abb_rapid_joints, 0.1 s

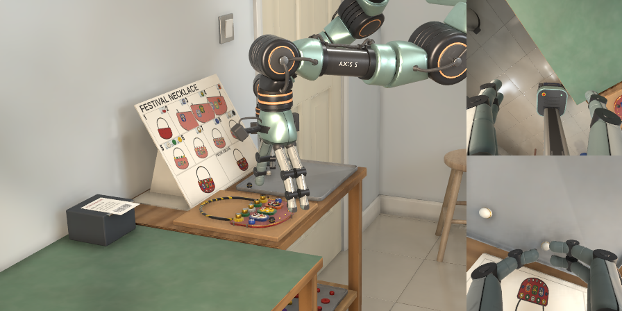R joints -12 45 59 55 -58 -90, 274 -595 25, 0 0 -100, 43 90 0, 15, tips 0 -16 129, 12 15 131, -12 15 130. L joints 41 -11 58 -9 -99 96, 614 134 243, 0 0 -100, 0 -100 0, 126, tips 0 75 145, 12 -74 147, -12 -74 147. Torso joints 945. Base. Camera 1195 1283 699, -38 -88 -29, -91 41 -4
T_ROB_R: MoveAbsJ [-12.3,44.7,59.3,54.8,-57.6,-89.8], vmax, fine, tool0;
T_ROB_R: g_MoveTo 14.5;
T_ROB_R: Set_thumb [0.0,-16.5,129.4];
T_ROB_R: Set_index [11.5,15.0,130.7];
T_ROB_R: Set_middle [-11.5,15.3,130.5];
T_ROB_L: MoveAbsJ [40.9,-11.5,58.1,-8.8,-99.4,96.1], vmax, fine, tool0;
T_ROB_L: g_MoveTo 126.1;
T_ROB_L: Set_thumb [0.0,75.2,145.4];
T_ROB_L: Set_index [11.5,-74.1,146.5];
T_ROB_L: Set_middle [-11.5,-74.1,146.5];
Set_torso [945.0];
Set_base [0.0,0.0,0.0];

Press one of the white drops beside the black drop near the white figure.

T_ROB_R: MoveAbsJ [-11.6,44.1,58.0,54.4,-57.2,-90.6], vmax, fine, tool0;
T_ROB_R: g_MoveTo 14.7;
T_ROB_R: Set_thumb [0.0,-17.1,129.6];
T_ROB_R: Set_index [11.5,14.2,130.6];
T_ROB_R: Set_middle [-11.5,14.8,130.4];
Set_base [-0.2,-0.1,0.0];
